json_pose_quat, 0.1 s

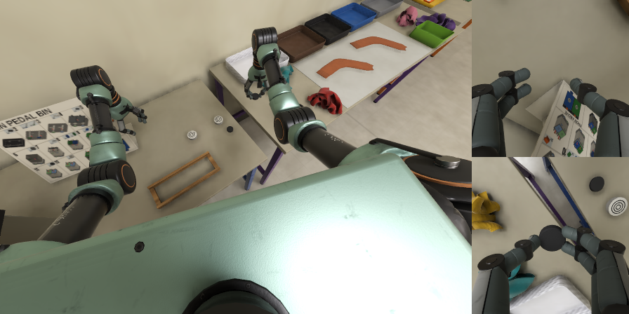R 643 -266 195, 0 0 -100, 26 97 0, 25, tips 0 -21 145, 12 22 146, -12 21 146. L 624 285 180, 0 -1 -100, -82 57 0, 51, tips 0 35 146, 12 -34 147, -12 -33 147. Base. Camera 115 -16 749, 40 -11 -91, -27 -96 0
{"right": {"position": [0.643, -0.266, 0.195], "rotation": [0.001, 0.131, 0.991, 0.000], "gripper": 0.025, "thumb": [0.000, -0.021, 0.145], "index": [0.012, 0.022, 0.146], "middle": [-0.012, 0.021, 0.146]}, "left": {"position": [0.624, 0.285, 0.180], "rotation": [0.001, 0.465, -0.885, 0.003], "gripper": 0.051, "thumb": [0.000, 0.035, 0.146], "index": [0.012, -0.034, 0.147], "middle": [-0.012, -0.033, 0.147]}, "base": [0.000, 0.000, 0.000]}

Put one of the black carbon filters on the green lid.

{"right": {"gripper": 0.011, "thumb": [0.000, -0.009, 0.141], "index": [0.012, 0.013, 0.143], "middle": [-0.012, 0.011, 0.143]}, "left": {"position": [0.623, 0.285, 0.180], "gripper": 0.052, "index": [0.012, -0.033, 0.147], "middle": [-0.012, -0.034, 0.147]}, "base": [-0.012, -0.003, -0.118]}
